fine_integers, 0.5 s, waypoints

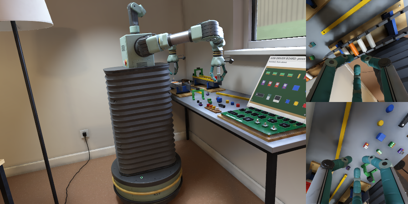R 500 -244 859, 1 0 -100, -100 1 -1, 30, tips 0 -23 147, 20 12 147, -20 12 147. L 344 160 888, 0 3 -100, 0 -100 -3, 22, tips 0 19 146, 16 -9 147, -16 -9 147. Base. Camera -276 -1470 1093, 24 94 -24, 96 -27 -10
50006,-24439,85942,-22132,22246,-60,2973,0,-2260,14676,1967,1173,14657,-1977,1192,14655,34391,15955,88850,-31142,72,-22,2164,0,1898,14649,1625,-909,14663,-1650,-913,14651,0,0,0

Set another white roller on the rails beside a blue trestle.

50016,-24465,85928,-22133,22245,-71,2989,0,-2258,14680,1938,1166,14625,-1985,1187,14661,34422,21597,89586,-31249,76,-54,2897,0,2298,14649,1925,-1109,14663,-1950,-1113,14651,0,-15,-4
